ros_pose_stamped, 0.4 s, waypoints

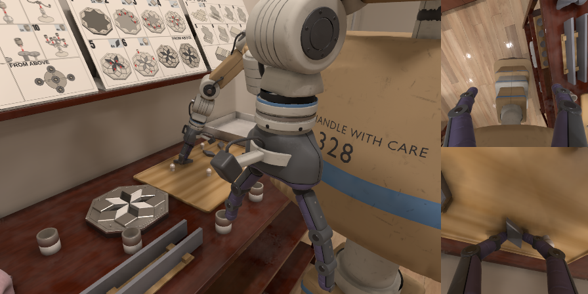R -30 -719 786, 19 -30 -94, 84 55 0, 24, tips 0 -20 146, 0 21 147. L 283 -32 1032, 0 0 -100, 0 -100 0, 126, tips 0 75 146, 0 -74 147. Base. Camera 513 140 1276, -59 -70 -40, -77 64 1
right_pose: {position: {x: -0.0295, y: -0.7192, z: 0.7857}, orientation: {x: 0.467, y: 0.866, z: -0.086, w: 0.158}}
right_gripper: {position: 0.0242}
right_thumb: {thumb_x: 0.0000, thumb_y: -0.0202, thumb_z: 0.1460}
right_index: {index_x: 0.0000, index_y: 0.0206, index_z: 0.1466}
left_pose: {position: {x: 0.2834, y: -0.0318, z: 1.0321}, orientation: {x: -1.000, y: 0.000, z: 0.001, w: 0.001}}
left_gripper: {position: 0.1261}
left_thumb: {thumb_x: 0.0000, thumb_y: 0.0746, thumb_z: 0.1460}
left_index: {index_x: 0.0000, index_y: -0.0741, index_z: 0.1465}
base: {forward: 0.0000, left: 0.0000, turn_left: 0.000}

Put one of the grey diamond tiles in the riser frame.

right_pose: {position: {x: -0.0241, y: -0.7164, z: 0.8107}, orientation: {x: 0.458, y: 0.870, z: -0.083, w: 0.163}}
right_gripper: {position: 0.0098}
right_thumb: {thumb_x: 0.0000, thumb_y: -0.0127, thumb_z: 0.1434}
right_index: {index_x: 0.0000, index_y: 0.0104, index_z: 0.1436}
left_pose: {position: {x: 0.2832, y: -0.0317, z: 1.0323}, orientation: {x: -1.000, y: 0.000, z: 0.001, w: 0.002}}
